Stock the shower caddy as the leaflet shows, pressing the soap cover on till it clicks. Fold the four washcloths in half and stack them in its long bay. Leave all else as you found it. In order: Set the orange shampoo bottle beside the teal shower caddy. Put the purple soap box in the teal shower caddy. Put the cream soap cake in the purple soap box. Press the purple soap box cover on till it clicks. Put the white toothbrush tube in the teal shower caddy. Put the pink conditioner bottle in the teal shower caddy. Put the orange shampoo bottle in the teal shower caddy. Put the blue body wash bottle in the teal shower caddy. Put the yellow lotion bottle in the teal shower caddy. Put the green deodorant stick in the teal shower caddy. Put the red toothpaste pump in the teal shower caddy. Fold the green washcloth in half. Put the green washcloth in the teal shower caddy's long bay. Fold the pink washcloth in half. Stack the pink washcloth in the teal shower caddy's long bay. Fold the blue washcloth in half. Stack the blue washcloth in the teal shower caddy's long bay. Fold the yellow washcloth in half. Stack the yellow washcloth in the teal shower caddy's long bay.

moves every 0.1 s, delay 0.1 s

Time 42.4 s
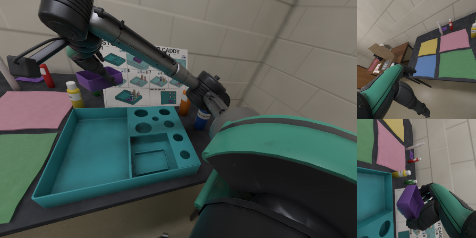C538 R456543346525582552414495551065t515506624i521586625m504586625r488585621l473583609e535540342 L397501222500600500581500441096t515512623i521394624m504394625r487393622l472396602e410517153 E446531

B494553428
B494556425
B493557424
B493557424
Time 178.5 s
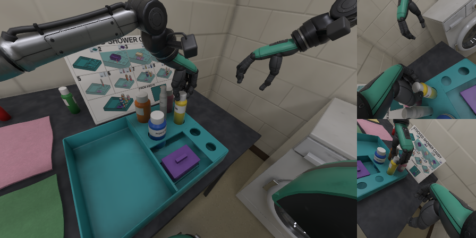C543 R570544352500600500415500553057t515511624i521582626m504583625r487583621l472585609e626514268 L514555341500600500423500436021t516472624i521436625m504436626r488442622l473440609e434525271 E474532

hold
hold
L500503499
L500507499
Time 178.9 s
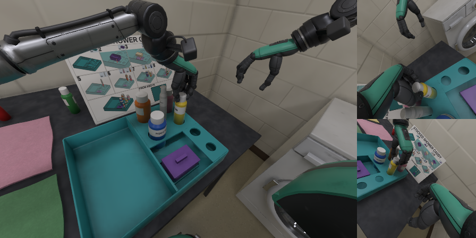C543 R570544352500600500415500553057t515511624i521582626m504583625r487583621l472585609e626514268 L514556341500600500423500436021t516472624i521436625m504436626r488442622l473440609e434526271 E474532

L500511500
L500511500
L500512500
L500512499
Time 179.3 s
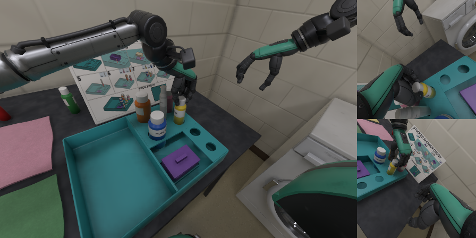C543 R570544352500600500415500553057t515511624i521582626m504583625r487583621l472585609e626514268 L514561341500600500423500436021t516472624i521436625m504436626r488442622l473440609e433528271 E474532

L500511499
L500508499
L500506500
L500504500
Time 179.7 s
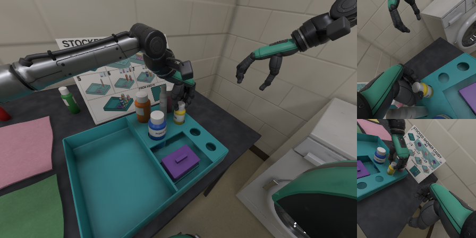C543 R570544352500600500415500553057t515511624i521582626m504583625r487583621l472585609e626514268 L514565341500600500423500436021t516472624i521436625m504436626r488442622l473440609e433531270 E474532

L500503500
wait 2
L500501500t500488497i499508498m500505498
Lt500496499i500503499m500502499
Lt500501500i500499500m500499500r500499500l500499500
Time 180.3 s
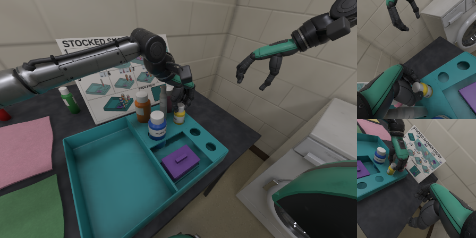C543 R570544352500600500415500553057t515511624i521582626m504583625r487583621l472585609e626514268 L514566341500600500424500436023t515474625i521436626m504436625r488442622l473440609e433531271 E474532

Lt500501500m500498500r500498500l500498500
Lt500501500i500498500m500498500r500497500l500497500
L500500499t500502500i500497500m500497500r500497500l500497500
Lt500505500i500494500m500494500r500493500l500493500
Lt500510500i500489500m500489500r500488500l500488501
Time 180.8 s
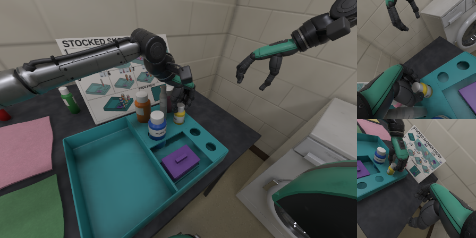C543 R570544352500600500415500553057t515511624i521582626m504583625r487583621l472585609e626514268 L514567341500600500423500436029t515476625i521432626m504432626r488438622l473435609e433531271 E474532

Li500489500m500489500r500484500l500488500
Li500493500r500487500l500488500
hold
hold
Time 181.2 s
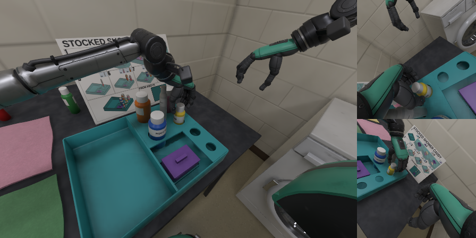C543 R570544352500600500415500553057t515511624i521582626m504583625r487583621l472585609e626514268 L514567341500600500423500436048t515484625i521422626m504421626r488422622l473421609e433531271 E474532

hold
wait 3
L500483500
L501466499e502482499
L502455495500499500500e504474499
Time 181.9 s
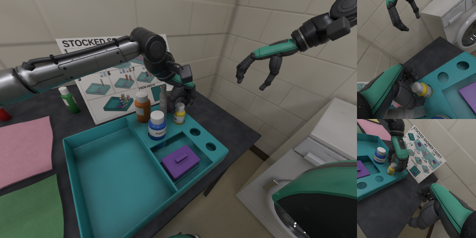C543 R570544352500600500415500553057t515511624i521582626m504583625r487583621l472585609e626514268 L514562341500600500424500436048t515485625i521422626m504421626r488421622l473420609e433527270 E474532

L502454489500497500500
L498457479500494500500
L491467470500491500500
L479480471500488500500
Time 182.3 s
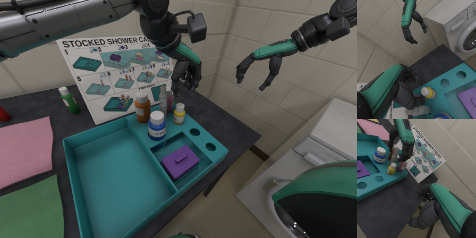C543 R570544353500600500415500553057t515511624i521582626m504583625r487583621l472585609e626514268 L513544335500600501428501431048t515485625i521422626m504421626r488421622l473420609e430518268 E474532

L468492476499485500500
L459498481499484500500e464495478
L453500484499484500500e463495474
L451501487499485500500
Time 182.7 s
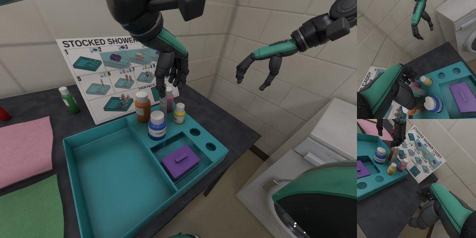C543 R570544352499600500415500553057t515511624i521582626m504583625r487583621l472585609e626514268 L499540325500600501444501417048t515485625i521422626m504421626r488421622l473420609e415515258 E474532

L450501489499486500500
L450501492499486500500
L450500494499485501500
L450500497499485501500e479499474
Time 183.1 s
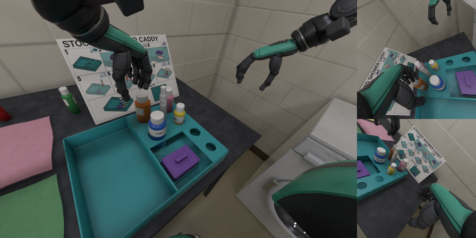C543 R570544353500600500415500553057t515511624i521582626m504583625r487583621l472585609e626514268 L478541321501600500463501407048t515485625i521422626m504421626r488421622l473420609e403517247 E474532

L451500499500485500500
L452501501500484500500
L452503503500484501500
L451505506500485501500
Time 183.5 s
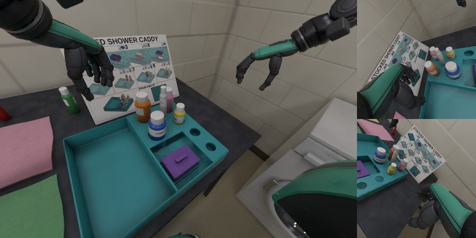C543 R570544353500600500415500553057t515511624i521582626m504583625r487583621l472585609e626514268 L457541320501600501486501401048t515485625i521422626m504421626r488421622l473420609e395518237 E474532

L451507509499486500500
L452508511499486500500e493502487
L453509512500486501500
L454510515501487501500
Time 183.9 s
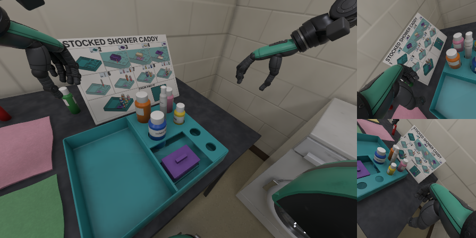C543 R570544352500600500415500553057t515511624i521582626m504583625r487583621l472585609e626514268 L437544324501600500507500400048t515485625i521422626m504421626r488421622l473420609e392520231 E474532

L456512518500487500500
L457513522500486500500
L459513525500485501500
L463514529500485501500
